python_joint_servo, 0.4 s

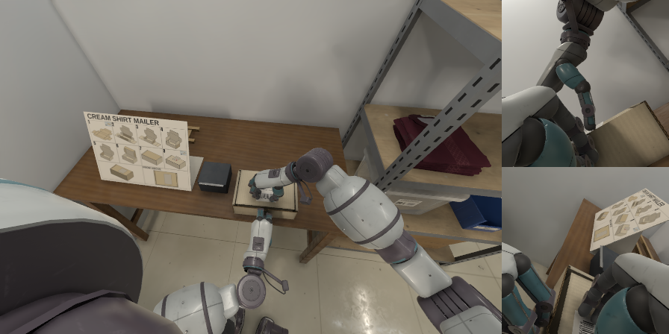R joints 39 27 -56 112 62 -70 -32, 452 90 96, 0 4 -100, -4 100 4, 34, tips 22 31 153, 30 85 154, 6 85 154. L joints -13 24 -46 117 91 63 -84, 389 68 49, 76 13 -64, -62 -17 -77, 0, tips 21 -54 151, 32 -63 154, 6 -59 152. Torso joints 564. Base. Camera 102 24 755, 56 20 -80, 33 -94 0
right.servo_j([0.673, 0.474, -0.970, 1.947, 1.079, -1.228, -0.560])
right.gripper.move(0.034)
right.move_thumb(0.022, 0.031, 0.153)
right.move_index(0.030, 0.085, 0.154)
right.move_middle(0.006, 0.085, 0.154)
left.servo_j([-0.231, 0.413, -0.810, 2.047, 1.588, 1.095, -1.465])
left.gripper.move(0.000)
left.move_thumb(0.021, -0.054, 0.151)
left.move_index(0.032, -0.063, 0.154)
left.move_middle(0.006, -0.059, 0.152)
torso.move(0.564)
base.move(0.000, 0.000, 0.000)

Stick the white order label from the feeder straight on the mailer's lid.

right.servo_j([0.665, 0.489, -0.963, 1.979, 1.083, -1.229, -0.545])
right.gripper.move(0.038)
right.move_thumb(0.025, 0.027, 0.154)
right.move_index(0.030, 0.084, 0.154)
right.move_middle(0.006, 0.085, 0.155)
left.servo_j([-0.230, 0.413, -0.809, 2.048, 1.590, 1.093, -1.467])
left.move_thumb(0.025, -0.080, 0.139)
left.move_index(0.028, -0.043, 0.144)
left.move_middle(0.006, -0.054, 0.150)
